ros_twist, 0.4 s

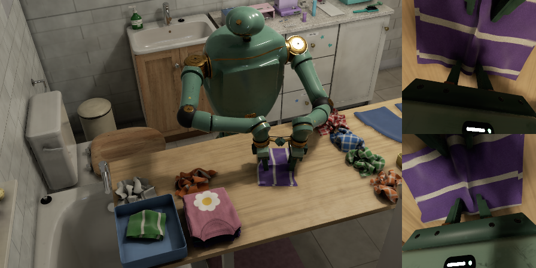R 502 -56 16, 5 15 -99, 94 -34 0, 34. L 538 43 16, -5 -15 -99, -95 33 0, 34. Base. Camera 1736 -583 1243, -77 16 -62, 26 96 -7

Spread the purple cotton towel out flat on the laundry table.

right_twist: {linear: {x: 0.000, y: 0.000, z: 0.000}, angular: {x: 0.00, y: 0.00, z: 0.00}}
right_gripper: {position: 0.032}
left_twist: {linear: {x: 0.000, y: -0.001, z: 0.000}, angular: {x: 0.00, y: 0.00, z: 0.00}}
left_gripper: {position: 0.031}
cmd_vel: {linear: {x: 0.000, y: 0.000}, angular: {z: 0.000}}
